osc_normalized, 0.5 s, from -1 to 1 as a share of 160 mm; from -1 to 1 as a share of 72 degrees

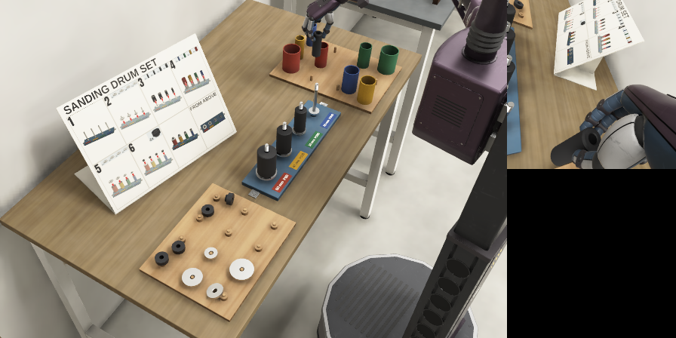R 515 -115 211, 1 -1 -100, 58 81 0, 17, tips 12 23 104, 20 53 105, 4 53 105, -8 34 48, -18 34 44. Base. Camera -213 974 1107, 44 -50 -74, -75 -66 0

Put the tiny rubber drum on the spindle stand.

[-0.329, 0.406, -0.056, 0.004, 0.005, -0.110, 0.95, 0.007, 0.072, -0.039, -0.004, -0.037, -0.019, -0.001, -0.037, -0.014, -0.006, 0.004, -0.004, -0.002, 0.005, -0.007, 0.000, 0.000, 0.000]
